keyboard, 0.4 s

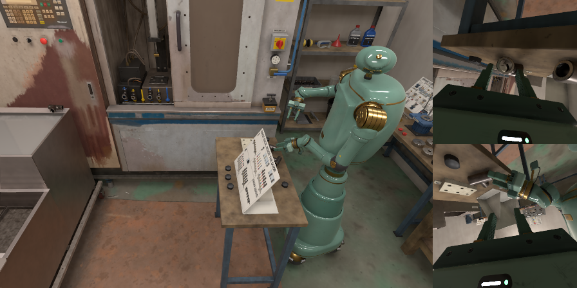R 545 928 1531, -38 54 -75, 89 0 -46, 39. L 453 1096 1421, -75 54 38, -46 0 -89, 49. Base. Camera 1991, 2 61 80, 100 -3 0

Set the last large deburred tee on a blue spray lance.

L> a7 f6 w4
